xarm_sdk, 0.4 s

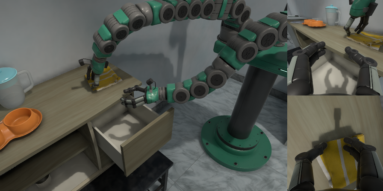R 874 -522 824, 21 -35 -91, -43 -87 24, 41, tips 0 -29 145, 12 29 146, -12 29 147. L 837 -320 827, 64 -76 -12, -77 -64 -1, 50, tips 0 34 145, 12 -33 146, -12 -33 147. Camera 1279 233 1407, -55 -55 -64, -70 72 -2
right.set_servo_cartesian([874.0, -522.0, 824.3, 165.3, -19.4, -21.5])
right.set_gripper_position(275)
right.move_thumb(0.0, -28.9, 145.2)
right.move_index(11.5, 29.3, 146.5)
right.move_middle(-11.5, 28.6, 146.9)
left.set_servo_cartesian([837.2, -319.7, 826.6, -175.9, -82.9, -54.3])
left.set_gripper_position(337)
left.move_thumb(0.0, 34.3, 145.4)
left.move_index(11.5, -32.6, 146.5)
left.move_middle(-11.5, -33.1, 146.6)

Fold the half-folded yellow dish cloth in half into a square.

right.set_servo_cartesian([873.6, -510.1, 821.5, 165.1, -19.3, -21.4])
right.set_gripper_position(285)
right.move_thumb(0.0, -31.0, 146.0)
right.move_index(11.5, 29.2, 146.5)
right.move_middle(-11.5, 28.4, 146.3)
left.set_servo_cartesian([837.2, -320.0, 826.6, -175.8, -82.9, -54.4])
left.set_gripper_position(339)
left.move_thumb(0.0, 34.4, 144.9)
left.move_index(11.5, -33.3, 146.2)
left.move_middle(-11.5, -33.2, 146.6)
